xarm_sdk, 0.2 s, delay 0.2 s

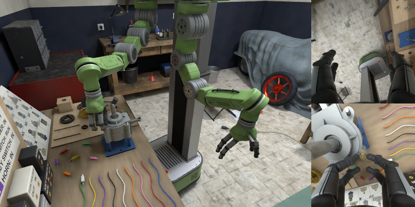R 559 192 162, -1 0 -100, 50 87 -1, 17, tips 19 -17 147, 18 16 147, -18 15 146, -18 -15 146. L 114 573 70, 0 0 -100, 85 -53 0, 126, tips 18 74 147, 18 -74 147, -18 -74 147, -18 74 147. Base. Camera 693 832 645, -47 -71 -52, -83 55 -1
right.set_servo_cartesian([559.4, 192.0, 162.4, -179.6, -0.4, 150.3])
right.set_gripper_position(114)
right.move_thumb(18.7, -16.5, 146.8)
right.move_index(18.4, 16.4, 146.9)
right.move_middle(-18.4, 14.9, 146.5)
right.move_ring(-18.4, -15.2, 146.5)
left.set_servo_cartesian([114.0, 572.8, 70.0, 180.0, -0.2, 58.3])
left.set_gripper_position(850)
left.move_thumb(18.4, 74.0, 146.6)
left.move_index(18.4, -74.1, 146.5)
left.move_middle(-18.4, -74.1, 146.5)
left.move_ring(-18.4, 74.1, 146.5)
base.move(0.0, 0.0, 0.0)

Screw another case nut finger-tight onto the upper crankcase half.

right.set_servo_cartesian([561.0, 207.8, 161.5, -180.1, 0.0, 200.3])
right.set_gripper_position(118)
right.move_thumb(18.6, -17.5, 147.3)
right.move_index(18.4, 16.5, 146.9)
right.move_middle(-18.4, 15.3, 146.6)
right.move_ring(-18.4, -15.6, 146.6)
left.set_servo_cartesian([114.2, 572.8, 70.0, 179.9, -0.2, 58.3])
base.move(0.0, -0.1, 0.0)
